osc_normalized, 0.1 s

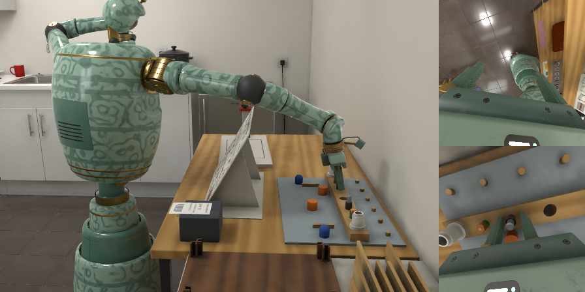R 311 -772 50, 11 -18 -98, -87 -50 -1, 34. L 394 295 369, 0 0 -100, 0 -100 0, 110. Base. Camera -1072 -1259 609, 78 55 -28, 57 -82 -2

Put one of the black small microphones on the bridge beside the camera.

[0.000, 0.000, 0.000, 0.000, 0.000, 0.000, 1.00, 0.000, 0.000, 0.000, 0.000, 0.000, 0.000, -1.00, 0.000, 0.000, 0.000]
